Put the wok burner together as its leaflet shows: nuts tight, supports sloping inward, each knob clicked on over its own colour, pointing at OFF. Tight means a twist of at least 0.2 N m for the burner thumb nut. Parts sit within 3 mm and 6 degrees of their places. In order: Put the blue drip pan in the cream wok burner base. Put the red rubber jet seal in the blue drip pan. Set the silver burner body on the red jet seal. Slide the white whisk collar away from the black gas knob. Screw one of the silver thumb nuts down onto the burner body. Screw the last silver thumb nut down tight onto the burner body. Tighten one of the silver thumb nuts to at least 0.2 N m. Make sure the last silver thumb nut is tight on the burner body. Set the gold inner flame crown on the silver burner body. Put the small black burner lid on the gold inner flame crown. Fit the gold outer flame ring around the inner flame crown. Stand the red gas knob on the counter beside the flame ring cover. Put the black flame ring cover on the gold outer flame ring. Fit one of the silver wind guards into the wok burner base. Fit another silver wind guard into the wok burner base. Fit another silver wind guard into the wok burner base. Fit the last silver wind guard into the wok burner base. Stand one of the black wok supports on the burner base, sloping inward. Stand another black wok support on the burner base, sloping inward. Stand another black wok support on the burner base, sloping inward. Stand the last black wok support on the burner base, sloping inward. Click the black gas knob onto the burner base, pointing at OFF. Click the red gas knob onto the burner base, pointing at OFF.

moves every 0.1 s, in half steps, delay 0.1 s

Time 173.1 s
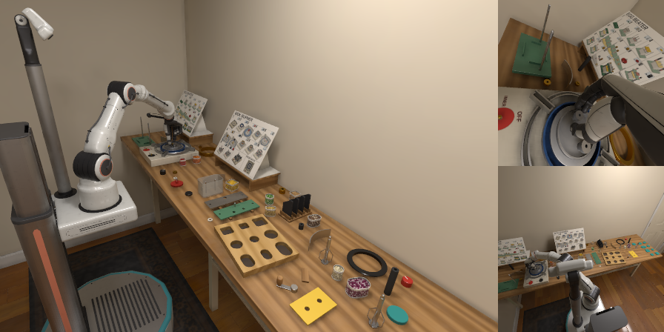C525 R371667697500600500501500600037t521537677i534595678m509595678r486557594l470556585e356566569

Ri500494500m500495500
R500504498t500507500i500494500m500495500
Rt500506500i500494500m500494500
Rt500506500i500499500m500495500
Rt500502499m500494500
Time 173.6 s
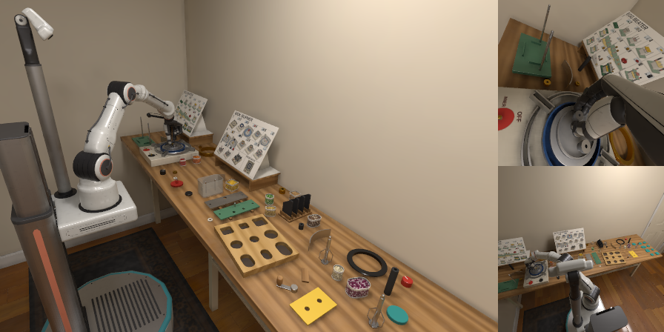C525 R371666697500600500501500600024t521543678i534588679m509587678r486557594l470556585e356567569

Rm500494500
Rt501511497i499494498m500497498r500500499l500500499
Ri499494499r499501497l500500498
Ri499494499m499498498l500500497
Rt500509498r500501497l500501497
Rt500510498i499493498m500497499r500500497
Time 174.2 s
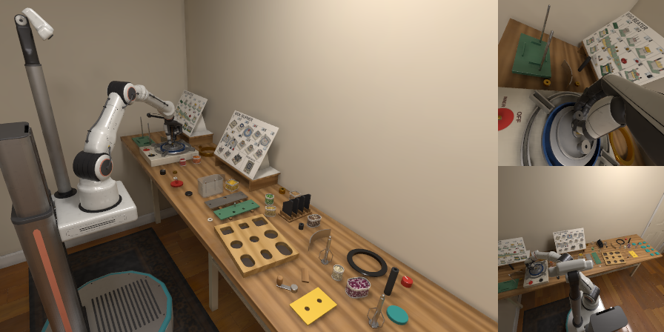C525 R371667697500600501501499600019t522546677i534588679m509584678r486558591l470556583e356566569

Rt501511498m500496499l500501498
R499504496498504500500t501512497i499492498r500500498
R499504496498518500500t501513496m500496498l501500499
R499506496498532498500t501514496i498491497r500501498l501500499
R499506496500538498500
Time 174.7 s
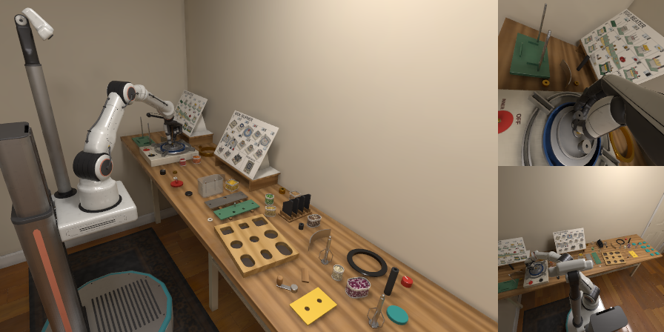C525 R371666697499600501507499600018t521547677i535587679m509584678r486558588l470557580e355566569

R501506496500540498500t504516496i498491497m500494498l500500499
R501506496498542498500t506517495i498490497m499493497r500500499l500500499
R501506496498546498500
R501504496498554498500t508518495m499492497r500501498l501500499
R500504498497558496500t508519494m500492497
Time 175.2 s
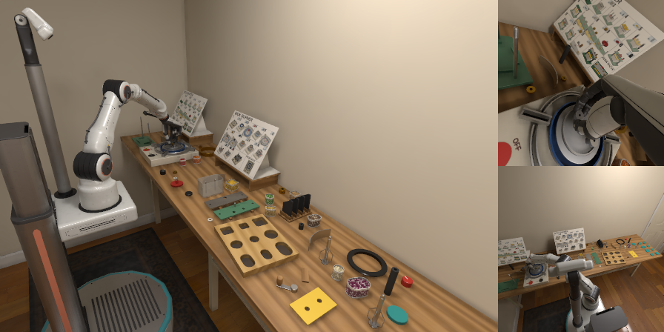C525 R371667697499600501543499590015t517548676i535584677m508584677r486558586l469557578e351565569

R500504498497560496500
R502504498497560496500t510521493i497492497m500491496l500501499
R502502498497560496500
R500502500497560496500t511523493i497490497r499500498l500500499
R500502500498560498500
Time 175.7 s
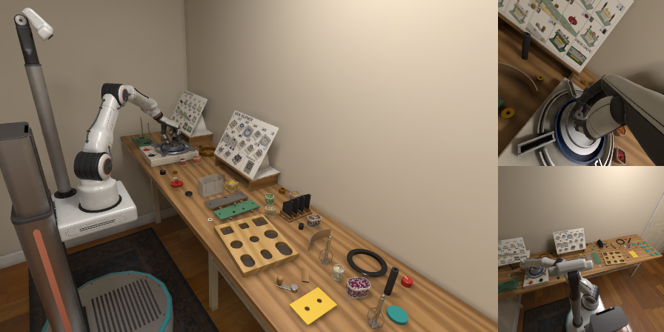C525 R371667697499600501584500555013t517549676i534585678m509582677r486559585l470558577e345571575

R500502500498550498500t512525492i497488496l500500499
R502502498500528498500
R502502498t512527491i497487496m500492497r500501499l501501499
Rt513528490m499491496
hold
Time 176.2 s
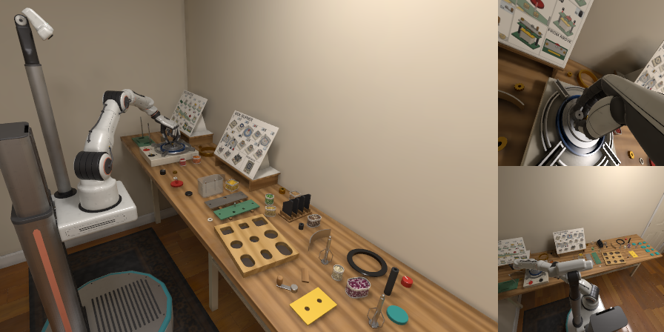C525 R371667697500600501597500523013t517549676i534584678m509582677r486559583l469558576e342580582

Rt508518495i498492497m500494498
R504498499t501503500i500499500m501499500l500499500
R504496499t500499500i500501500m501501500
R502496500t501499500i500502500m500502500
Rt501499500i500502500m500503500
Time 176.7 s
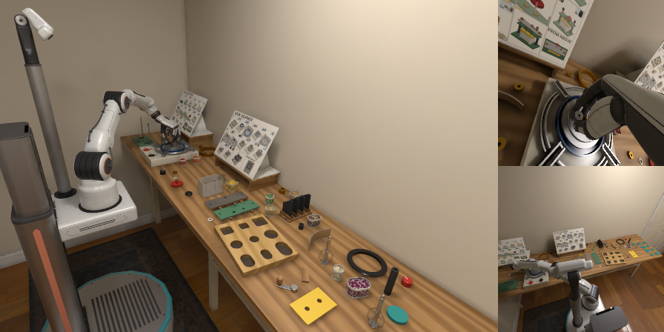C525 R372666697500600500597500523017t516546677i535585678m509583677r486560583l469558575e342580583

R500496498t501499500i500503500m500503500l500501500
R500496498500490500500t503494499i500507500m500507500r500499503l501500502
R500496498500462500500t505491499i499508500m500509500r500498507l501497504
R501498496500438500500t504493500i499506500m500508501l501498505
R501498496500424500500t502497501r500499507l500500502
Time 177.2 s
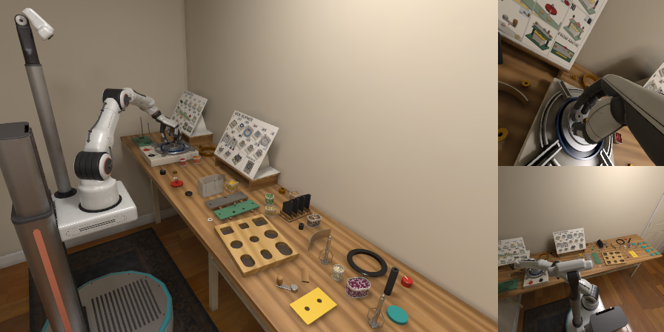C525 R372666698501600499591500541034t520538676i534594678m509593677r486558588l469556579e343577580

R499500496502420502500r500500503l501500502
R499498496502430502500t501501500r500500503l501499503
R499498494502444502500r500500502l501499504
R499498496503452504500
R501500496503454504500
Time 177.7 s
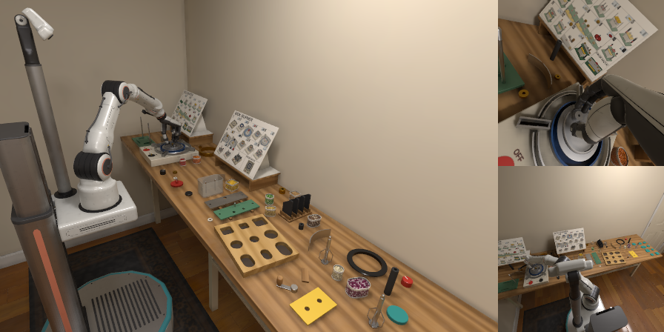C525 R371666697502600499548500588037t521537677i534595678m509595678r486557594l470555584e349566570

R502500498502456502500
R502498498502458502500
R502500498501458504500
R502500498501460504500
R500502498503474504500
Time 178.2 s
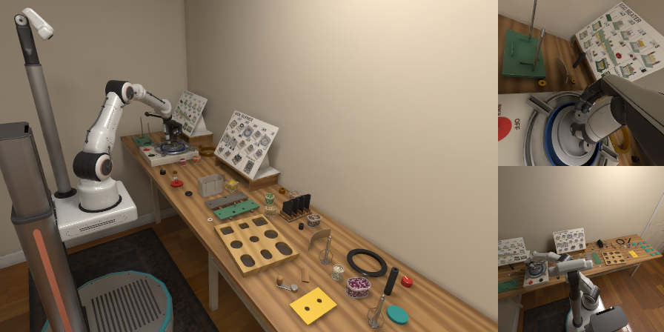C525 R372666697501600499509501600037t521537677i534595678m509595678r486557594l470555584e354566569

R500504498
R500506498
hold
R499500496
hold
Rt500502500i500498500m500498500
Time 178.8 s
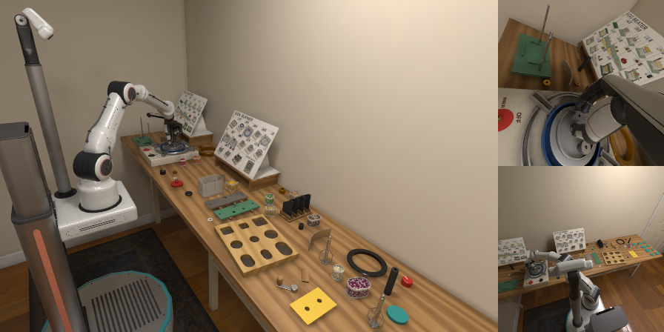C525 R371666697500600501501499600037t521537677i534595678m509595678r486557594l470555584e356567569

Rt500505500i500495500m500495500
Rm500495500
Rt500504500i500495500m500495500
Rt500504500i500495500m500495500
Rt500504500i500495500m500495500
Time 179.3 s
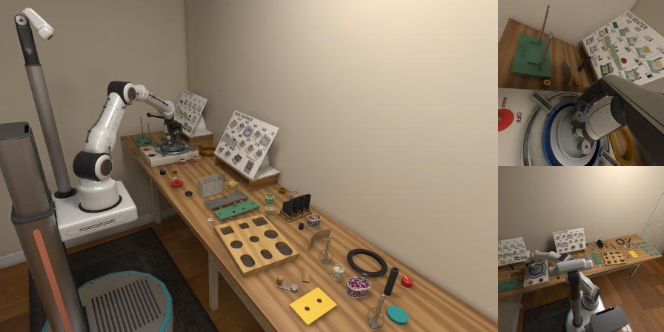C525 R371666697500600500502500600025t522543677i534589678m509589678r486557594l470555584e356567569

Rt500504500i500495500m500495500
Rt500499500i500499500m500495500
Rm500494500
Rt501512497i499493498m500495498r500500498l500501499
Rt502524493i498488496m499490494r500500496l501501497
Rt502529490i498486495m499488493r500500496l501501496
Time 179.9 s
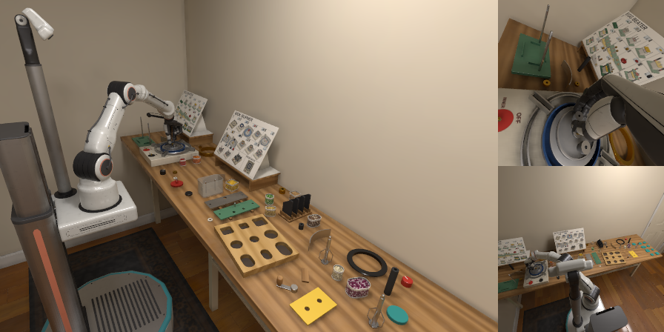C525 R371666697500600501501499600016t522546677i534584678m509583678r486557593l470556583e356567569

Rt502524492i498489496m499489494r500500496l501501496
Rr500500496l501501497
Rm500489495r500501496l501501497
Rr500501496l500501497
hold
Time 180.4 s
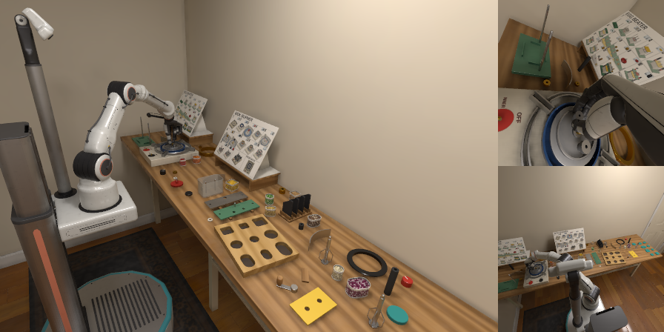C525 R371666697500600501502499600015t522547676i534583677m509583677r486558586l470557577e356567569

R499500496500502498500r500501496l500501497
R499502496500516498500
R499502496500532500500r499501497l500501497
R500502498500540500500t503525491i497488496r499502498
R500500498500542498500t505528490i497487496m499486494r499502498
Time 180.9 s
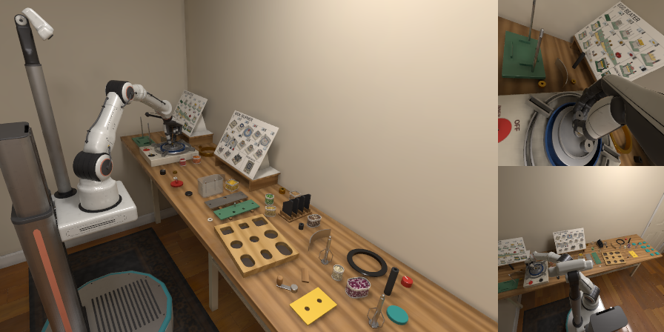C525 R371667697500600500517500598015t519547676i534583677m509583678r486559581l469559573e354566569

R501500496500542498500t507532489i497486495m499484493
R501500496500546498500t509533487i497485494m499483492r500501499
R501500496500550498500t511533488
R502500498500554498500
R502500498498554498500
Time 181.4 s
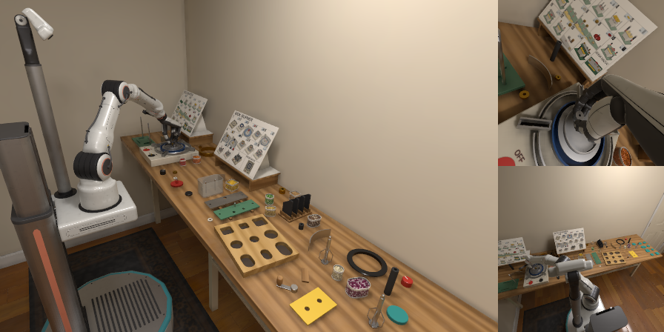C525 R371666697499600501557500582013t515548676i535581677m510584678r486561580l469559572e349566569

R502500498497554496500t514533487
R502500498499554496500
R500500498500552498500t516533487i495485494
R498500498498550498500
R498500498498534498500t518533487m498486493
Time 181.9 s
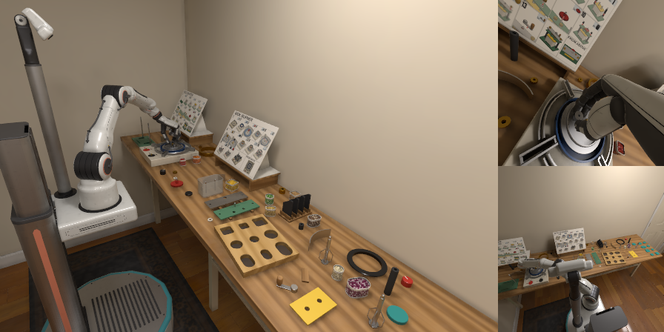C525 R372667697500600501589499545012t514549675i535582677m510581677r486561580l469559572e344572576

Rt518533487i496482493m498489495
hold
Rt520532488i496480493m500493497
Rt516526491i497484494m500494497
R498498502t506510498i498494498m500498499
Rt499500500i499500500m499500500
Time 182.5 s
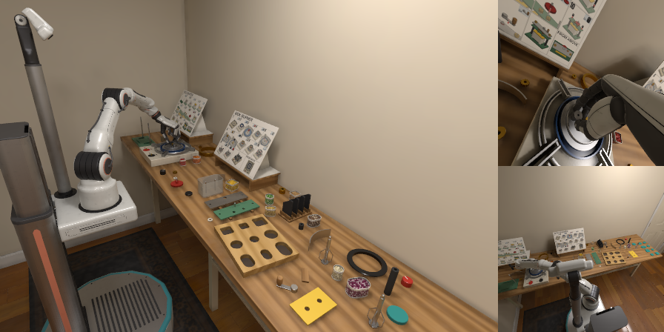C525 R372667697501600500593499536010t514549675i535583678m508577675r486561580l469559572e343576580

R498496502t500499500i500501500m500501500
Rt501499500i500502500m500502500
R498496500t502499500i500503500m500503500
R496494501500496502500t503496500i500505500m500507500r500499501l500499501
R496496501500474502500t506490500i500510500m501516501r500499502l501498505
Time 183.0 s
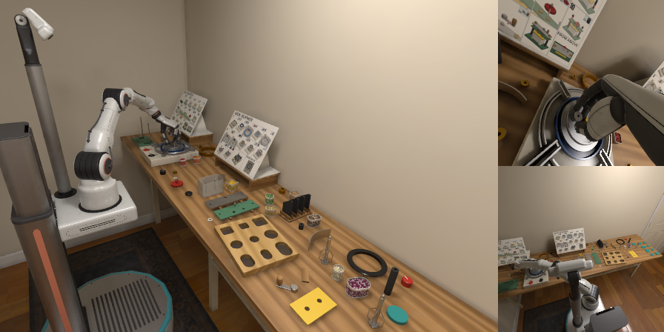C525 R372666697501600500593499536017t513545676i534587678m508581676r486561580l469559572e343577580

R498500498500450500500t508489500i500508500m501517501r500497509l500498504
R501500494500434500500t506494501m501509502r500498506l501498508
R499500494500424502500t502500501m500501501l500499505
R499498496503428504500r500500503l500500504
R500498498503442504500m500499500l501500502
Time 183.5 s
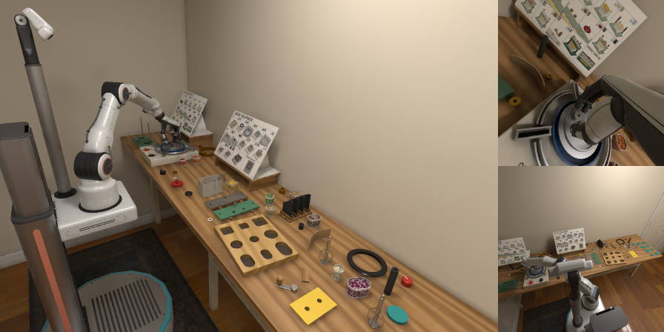C525 R371666697501600498562500578039t521536677i534596678m509596678r486558587l469556581e347568572

R500498498502452502500t500501500r500500503l501500502
R500500498502456502500r500500503l501500502
R499498496503456504500r500500503
R502498498503456504500r500500503l501499501
R502498498502458502500
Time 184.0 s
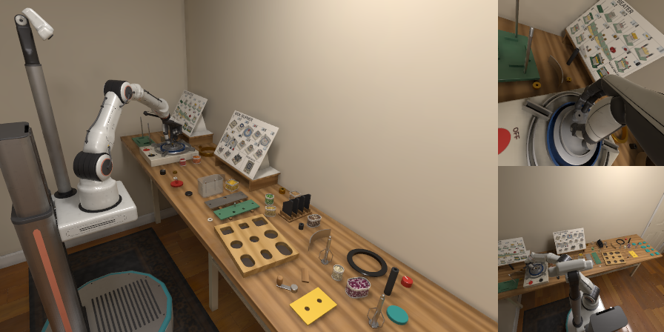C525 R371666697501600499521501598037t521537677i534596678m509596678r486557593l470556584e352565569

R500500498502466502500
R500502498503482504500
R500506498
hold
hold
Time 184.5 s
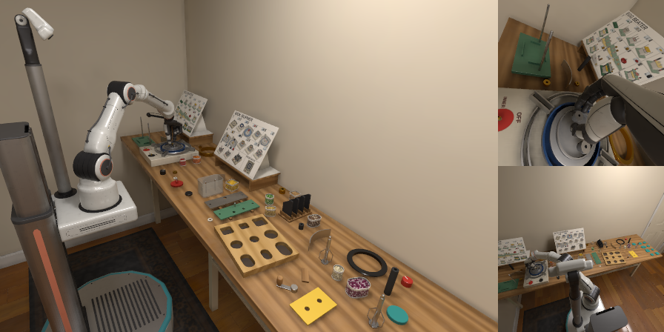C525 R371666697500600500502500600037t521537677i534596678m509596678r486557594l470555584e356566569

hold
Rt500505500i500495500m500496500
Rm500495500
Rt500505500i499495500m500495500
Rt500504500i499495500m500495500
Rt500504500i500495500m500495500
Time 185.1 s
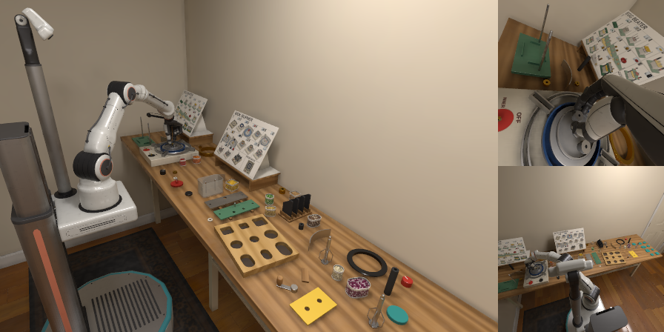C525 R372666697500600500502500600027t521542677i534591678m509591678r486557594l470555584e356566569

Rt500504500i500495500m500495500
Rt500500499i500499500m500495500
Rt500499500m500495500
Rm500495500
Rt501510498i499494498m500496498r500500499l500500499
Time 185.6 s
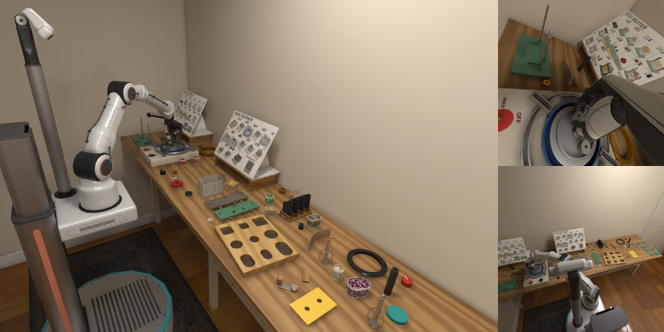C525 R372666697500600501502499600020t521544677i534587678m509583679r486557594l470555584e356566569

Rt502520495i499489497m500493496r500500496l500500496
Rt502520494m500492495l501501496
Rt501518494r500500496l501501496
R500500498500498500500t501521493i498490496m499490495r500500496l501501496
Rt502524492i497488496m499489495r500500496
Rt502528490i497486495m499488494r500501496l500501497
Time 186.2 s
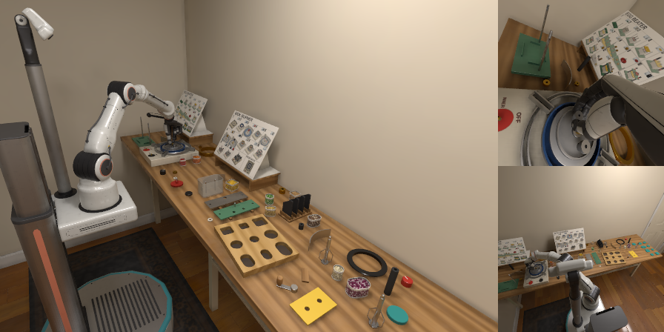C525 R372666697500600500501500600015t522546676i534584678m509582677r486557587l470556578e356567569

Rt503530489m499487494r500501496l500501497
R499500496500506500500t503531489i497485495r499501496l500501497
R499500496500524498500t503532487i497484494m499486493r499501496l500501497
R500500498500536498500t503532488l500501498
R500500498500540498500r500502498l500501499
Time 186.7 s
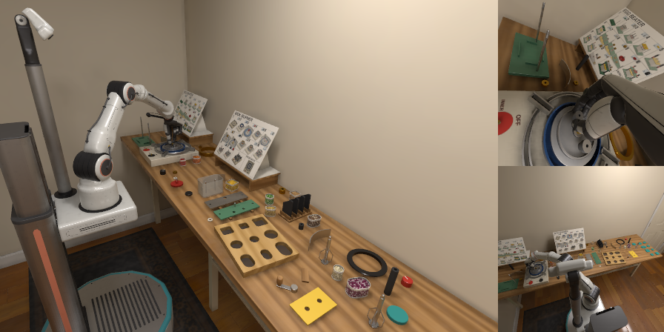C525 R371666697500600500509500600014t521547676i534584678m508582677r486558582l470558574e355566569

R502498498500542498500
R500498498500544498500
R500500498500548498500t509531488r499502499
R502500498500550498500
R502498498500552498500
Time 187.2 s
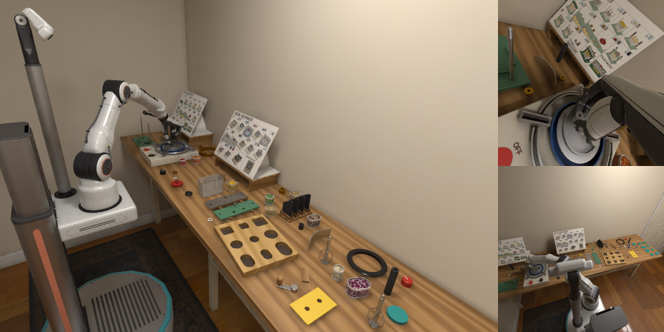C525 R371667697499600500548500588012t515549675i534582677m508583677r486560580l469559573e350566569

R502498498499554496500t514530489m500484493
R502498498497554496500
R500498498498554498500t517531488m500485493
R496498501500552498500t517531488i496484494m499491495
R498498498500544498500
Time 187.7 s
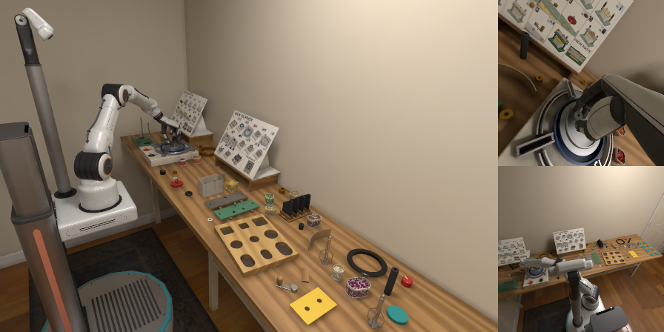C525 R372667697500600500584500554010t512549675i534583677m509578676r485561580l469559572e345571575

R494498501500524498500t519531488i496483493m499493497
Rt520531488i496482493m500496498
hold
Rt521531488
Rt514519494i498489496m500497499
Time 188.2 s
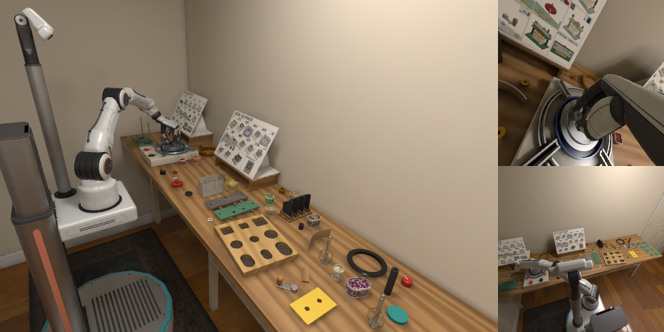C525 R372667697502600500593498537008t513550675i534583678m508576674r485561580l469559572e343576579

R496498503t502503499i500498499m500499500
R496496503t500499500i500501500m500501500
R496496503500500502500t501499500i499501500m500502500
R496494503t502499500i499502500m500502500
R498494502t501498500i500502500m500503500
R498488500t504493501i500508500m500511501r500498503l501498503
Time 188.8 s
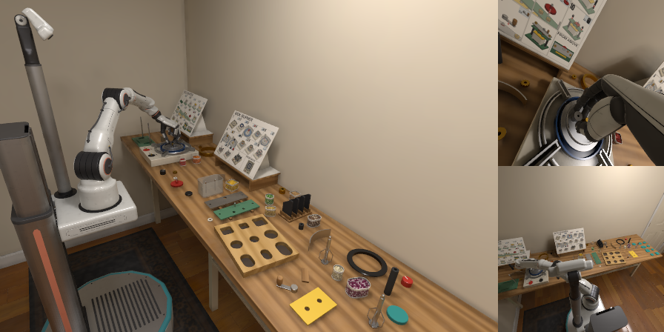C525 R372666697501600500593499536015t512546675i533586678m508579675r485561580l469559572e343576580

R499476494500494500500t508489501i500510500m501517501r501496505l501496504
R504472487500486500500t509491501i500507500m501515502r500497509l501498507
R512482477498476500500t505497501m501506502r500499507l501499505
R517496470498468502500r500500504
R520500468500464502500r500500503l500500502
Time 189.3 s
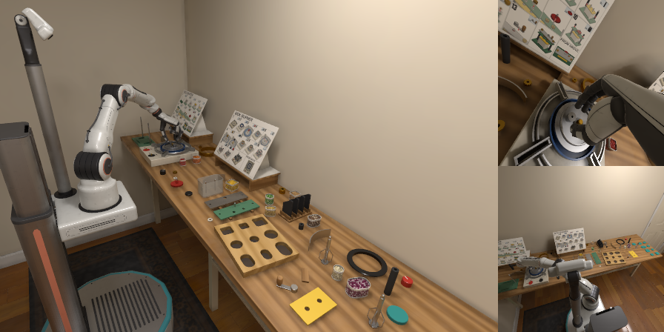C525 R374661695501600499588499548039t521536676i534595678m509596678r486558589l470556580e344571575

R520498466502464500500r500500503l500500502
R518500466502464500500r500500503l500500503
R518500468500466502500r500500503
R518500468500468502500l501500502
R517502472500470502500
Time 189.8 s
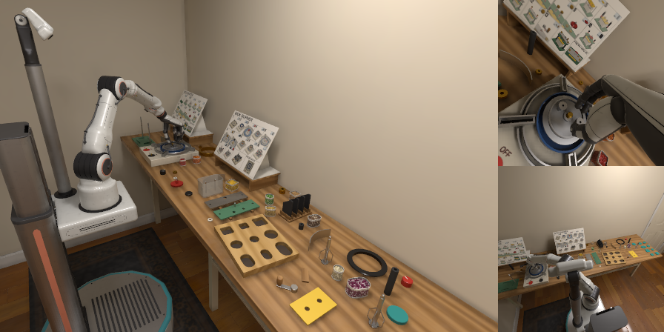C525 R379661686501600500566500575037t521537677i534595678m509596678r486557593l469556584e349561563

R511510482500480502500
R506520491502488500500
R503526493
R499522496
R497512496
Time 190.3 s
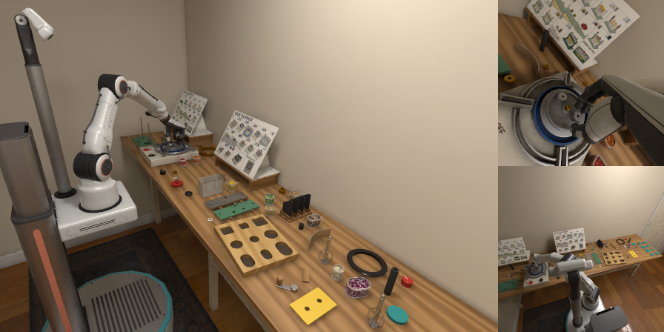C525 R381665683501600500555499584037t521537677i534595678m509596678r486557594l470555584e351558560

hold
hold
R500500498
Rt501505500i500497500m500496500
Ri500496500m500495500
Rt501501500i500496500m500495500
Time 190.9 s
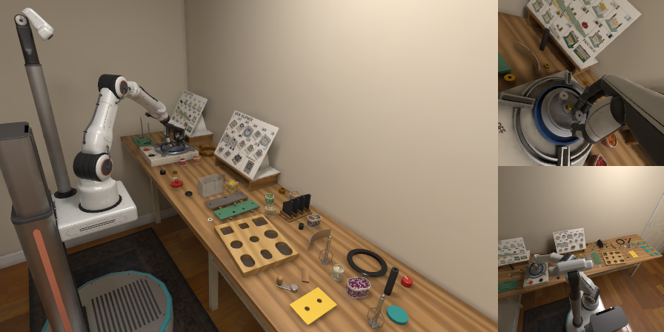C525 R381666683501600501555499583035t521538677i534594678m509593678r486557594l470555584e351559560

Ri500496500m500495500
Ri500496500m500495500
Ri500496500m500495500
Ri500496500m500495500
Ri500496500m500498500
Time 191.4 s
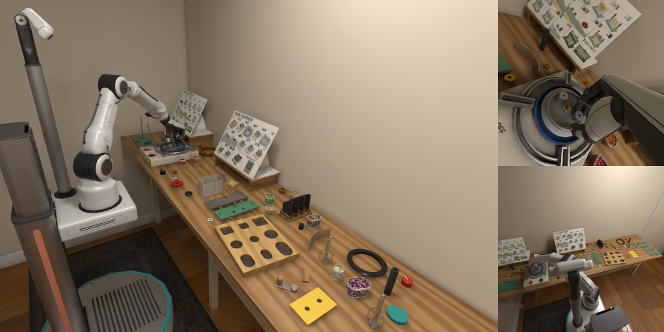C525 R381666683501600501555499583028t521537677i534587678m509586678r486557594l470555584e351559560

Ri500496500m500500499
Rt500504499i499500500m500498499
Rt501514497i499496499m499493498r500500498l500500499
Rt502526493i498490496m499488495r500500496l500500496
Rt502521494m499489495r500500496l501500496
Rt502518495i499490497m500489496r500500496l501501496
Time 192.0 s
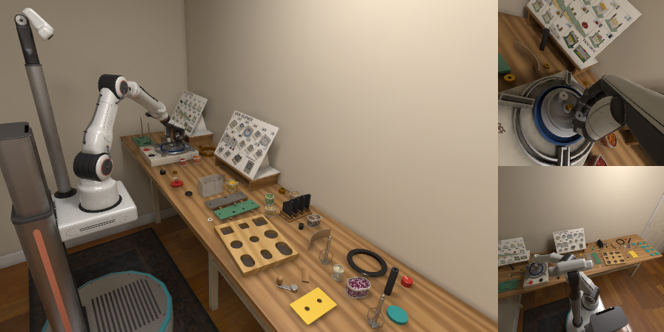C525 R381666683501600501555499583016t521546675i533584677m509583677r486557590l470556581e351559560

Rt502518495m500489496r500500496l501501496
Rt502519494i498489496m499488495r500500496
Rt502520493r500501496l500501497
Rt502521493m499487494r500501497
hold
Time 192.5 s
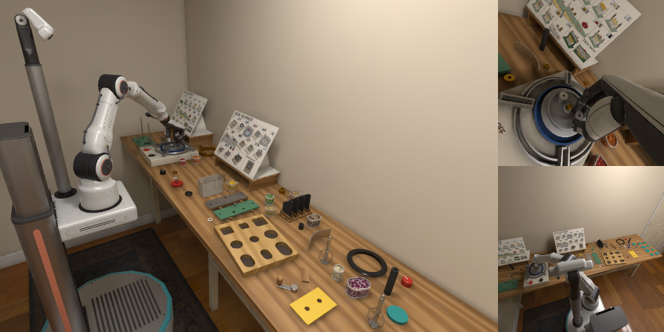C525 R381666683501600501555499583015t521547675i534583677m508582678r486558585l470557576e351559560

R500500498498510500500t503523493i498487496m500487494r499501498l500501498
R500500498498532502500
R500500498500550500500t503525491i497487495r500502498
R500500498502558498500t504526491i497487495m499486493r500502498
R500500498500560498500
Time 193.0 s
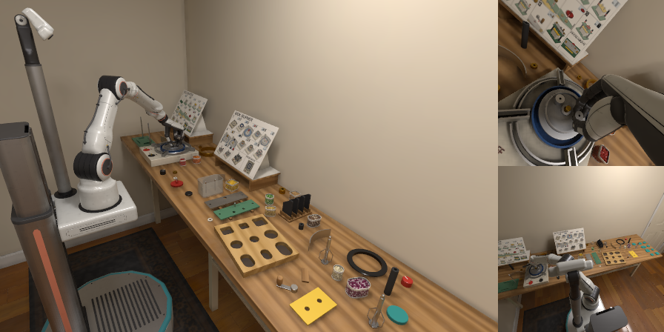C525 R381666683500600500575500566014t519547675i534583677m509582678r486560582l469558574e350560563

R499500496500560498500t507528490i497486495m499485493l500501499
R501500496500560498500
R501500496498560500500t508529489m500484492r500501498
R501502496498560500500t508525492i497488496m500486494l500500499
R499502496498558498500t509520494i497491497m500488495
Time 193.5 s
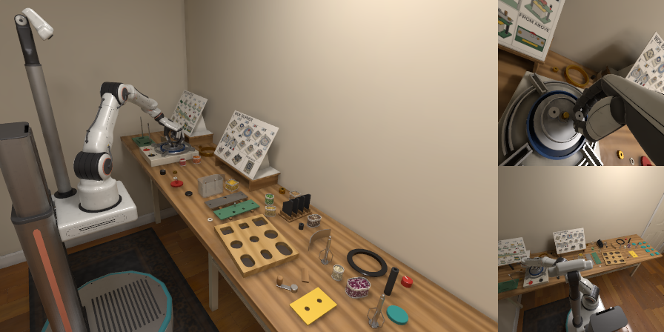C525 R381666683500600501599500516014t517547675i534582677m509582678r486561580l469559573e346568573

R500502498498558498500t510523492i497489496m499487494
R500502498498558500500t511527491i497487495m499487494
R500502498498550500500t513530489i496485494m499485493
R500502498498526500500
Rt515530489m499485492
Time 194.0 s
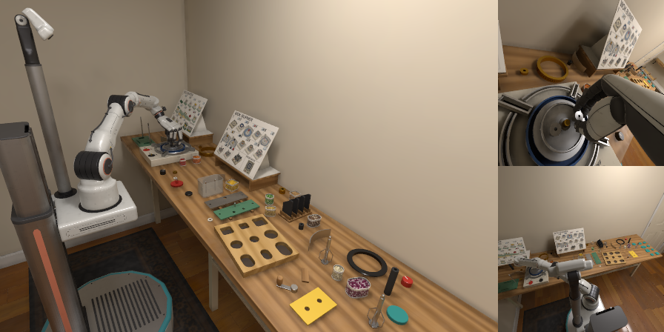C525 R381666683501600500595499467013t514548675i534582677m509581678r486561579l468559572e345585586

Rt516530489
hold
Rt511518495i498491497m500491496
R499500496t502503500i500498500m500499500
R501498496t500499500i500501500m500501500
R502498498t500499500m500501500
Rt501498499i500502499m500502499
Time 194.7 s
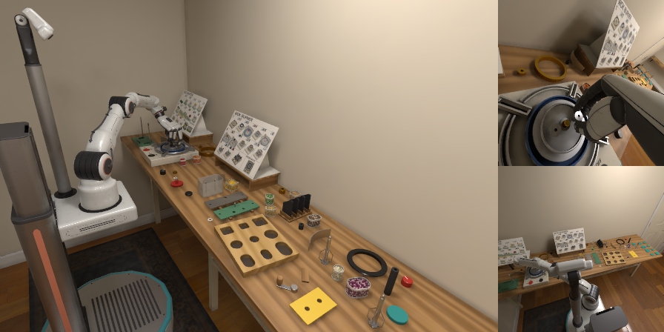C525 R381666683501600499594499467016t514546675i534584678m509582678r486561579l468559572e345587587

R500496498t501498500i500502500m500502500
R500496498502490500500t503493500i500509500m500511500r500498503l501498503
R501498496500464500500t505491501i500510500m500512500r500496505l500499505
R501498494500440500500t505494501i500507500r500497509l501497505
R499498496502428500500t504499501m500503500r500499506l501498507
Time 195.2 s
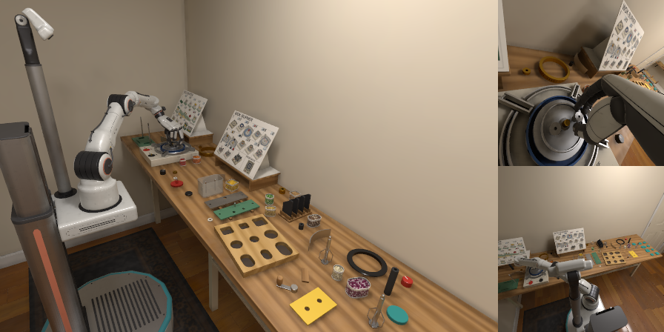C525 R382666684501600499598499478033t517538675i534593678m509593678r486559583l469558575e345582584

R497500496502424502500r500500504l501500504
R497500496502420502500r500500503l500501504
R499498496502414500500r500500503l501500502
R499498494502418500500i500501500r500500503l500500502
R499498496502426502500r500500503l501499502
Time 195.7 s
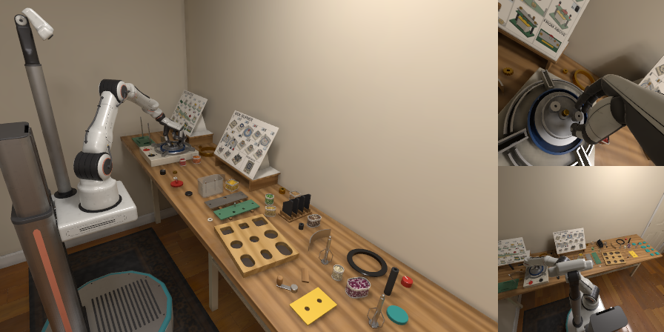C525 R381666683501600499587500550037t521537676i534595678m509596677r486557591l469556583e347564567

R499500496503436504500
R500502498504460501500
R502504498
R500504498502498502500
hold
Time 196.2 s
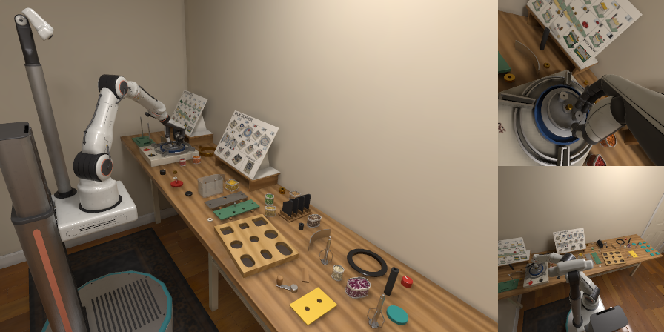C525 R381666683501600500555499583037t521537676i534596678m509596677r486557594l470555585e351559560

R499502496
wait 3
Rt501499501
hold
hold
R497504496
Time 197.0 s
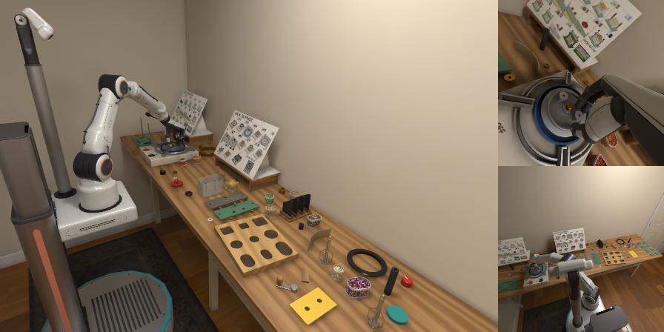C525 R381666683501600500555500583036t521538677i534596678m509596677r486557594l470555585e351559560

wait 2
R500504498t500505500i500496500m500496500
hold
Rt500506499i500496500m500496500
Rt500506499i500496500m500496500
Rt500505500m500496501
Ri500496500m500496500
